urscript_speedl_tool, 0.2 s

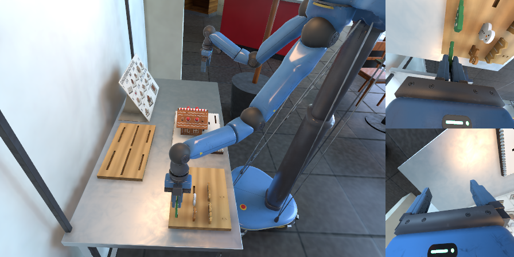R 128 633 1387, 0 100 0, -33 0 -94, 94. L -9 763 454, -2 97 -24, 100 1 -1, 11. Base. Camera 872, 4 65 76, 100 -7 0

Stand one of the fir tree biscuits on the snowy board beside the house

speedl(in_tool([0.000, 0.000, 0.000, 0.00, 0.00, 0.00]), a=5) # right
rq_move(0) # right
speedl(in_tool([0.015, -0.024, -0.141, 0.28, 0.00, -0.07]), a=5) # left
rq_move(254) # left
set_base([0.000, 0.000, 0.00])
